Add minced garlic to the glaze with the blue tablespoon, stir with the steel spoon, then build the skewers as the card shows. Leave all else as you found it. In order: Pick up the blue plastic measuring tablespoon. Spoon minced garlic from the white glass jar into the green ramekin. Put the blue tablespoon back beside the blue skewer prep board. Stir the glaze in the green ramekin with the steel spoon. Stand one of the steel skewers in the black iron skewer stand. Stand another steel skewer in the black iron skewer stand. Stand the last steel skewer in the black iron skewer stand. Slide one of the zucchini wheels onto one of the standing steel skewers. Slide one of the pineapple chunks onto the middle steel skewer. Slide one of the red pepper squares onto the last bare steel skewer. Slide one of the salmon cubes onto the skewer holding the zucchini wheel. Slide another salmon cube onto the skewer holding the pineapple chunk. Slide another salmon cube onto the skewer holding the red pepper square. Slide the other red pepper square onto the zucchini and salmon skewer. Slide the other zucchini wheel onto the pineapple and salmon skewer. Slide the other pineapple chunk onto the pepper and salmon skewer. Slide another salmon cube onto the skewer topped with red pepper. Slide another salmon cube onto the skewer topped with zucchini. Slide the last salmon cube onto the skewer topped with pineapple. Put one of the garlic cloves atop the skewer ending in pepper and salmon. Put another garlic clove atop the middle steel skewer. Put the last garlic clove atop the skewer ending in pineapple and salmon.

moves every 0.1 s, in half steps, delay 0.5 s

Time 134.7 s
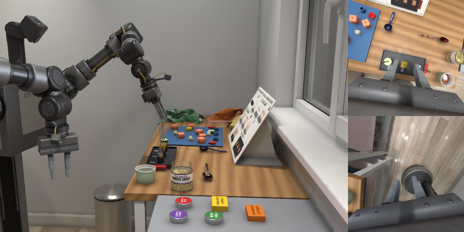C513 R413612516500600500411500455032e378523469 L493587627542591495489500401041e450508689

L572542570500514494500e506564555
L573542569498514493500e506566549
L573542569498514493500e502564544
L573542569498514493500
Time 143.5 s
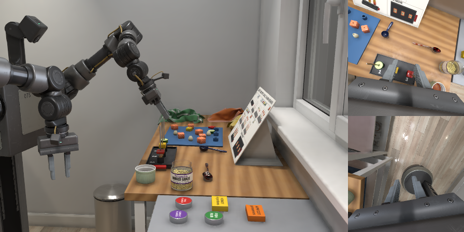C513 R413612516500600500411500455032e378523469 L497588620553585503505500400044e452508675

L558540593500476500500
L555540590500478500500e510534532
L555540590501478498500e511538530
L555540590501478498500e516554534
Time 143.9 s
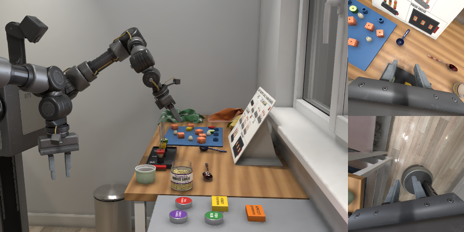C513 R413612516500600500411500455032e378523469 L509597639552585512522500402044e456515685

L551546585500478500500
L543554564500484500500
L530554538500492497500e515554513
L514534514e511542512
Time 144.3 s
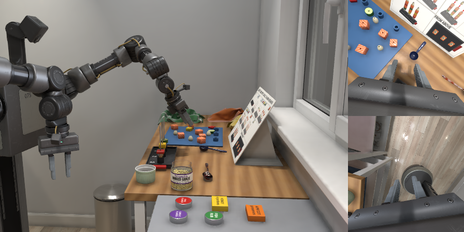C513 R413612516500600500411500455032e378523469 L521605659548585520538500408044e458523692

L503512503
L500498497500500500500
hold
hold
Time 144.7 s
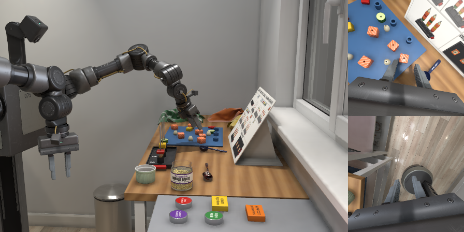C513 R413612516500600500411500455032e378523469 L531616674545585527550500413044e462535697

hold
hold
L505524504
L510546506
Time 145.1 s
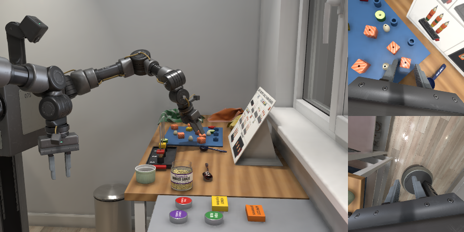C513 R413612516500600500411500455032e378523469 L532618675545585527551500414044e462537697

L514556509
L513546506e508542506
L506526505
hold
